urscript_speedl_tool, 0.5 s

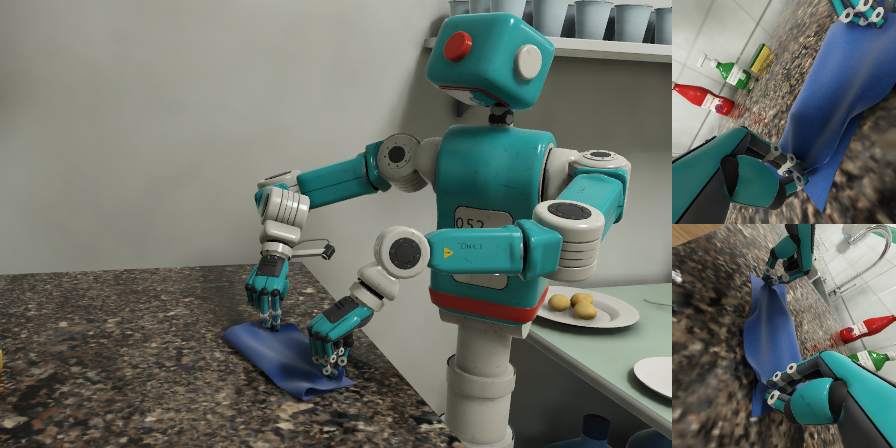R -71 342 854, 0 100 0, -21 0 -98, 0, tips 11 26 82, 16 35 83, 4 32 82, -7 28 37, -14 27 34. L 6 341 713, 0 100 -1, 95 0 31, 0, tips 12 -19 82, 15 -28 81, 3 -25 81, -7 -28 37, -15 -27 34. Camera 360, 1 23 97, 100 -5 0

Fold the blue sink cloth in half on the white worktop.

speedl(in_tool([0.002, -0.003, 0.019, 0.00, 0.00, 0.00]), a=5) # right
rq_move(255) # right
set_thumb([0.000, 0.000, 0.000]) # right
set_index([0.000, 0.000, 0.000]) # right
set_middle([0.000, 0.000, 0.000]) # right
set_ring([0.000, 0.000, 0.000]) # right
set_little([0.000, 0.000, 0.000]) # right
speedl(in_tool([0.002, 0.004, 0.019, 0.00, 0.00, 0.00]), a=5) # left
rq_move(255) # left
set_thumb([0.000, 0.000, 0.000]) # left
set_index([0.000, 0.000, 0.000]) # left
set_middle([0.000, 0.000, 0.000]) # left
set_ring([0.000, 0.000, 0.000]) # left
set_little([0.000, 0.000, 0.000]) # left
